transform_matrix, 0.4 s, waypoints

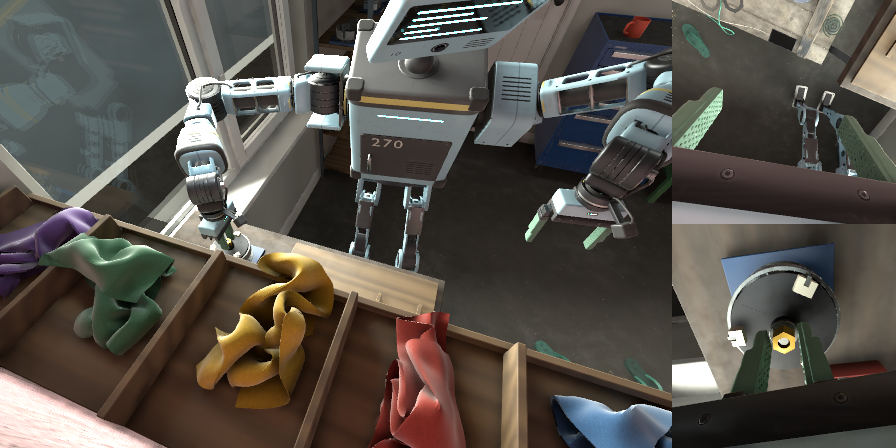R 431 -469 931, 0 0 -100, 100 -6 0, 26. L 432 340 1122, 0 0 -100, 0 -100 0, 110. Base. Camera 940 -54 1685, -63 -12 -76, -18 98 -1
right matrix: 0.061 0.998 0.002 0.431 0.998 -0.061 -0.001 -0.469 -0.001 0.002 -1.000 0.931; gripper: 0.026
left matrix: 1.000 0.000 0.001 0.432 0.000 -1.000 0.000 0.340 0.001 0.000 -1.000 1.122; gripper: 0.110
base: 0.000 0.000 0.000

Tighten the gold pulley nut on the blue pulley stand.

right matrix: -0.754 0.656 0.000 0.431 0.656 0.754 -0.002 -0.469 -0.001 -0.001 -1.000 0.930
left matrix: 1.000 0.000 0.000 0.432 0.000 -1.000 0.000 0.340 0.000 0.000 -1.000 1.122
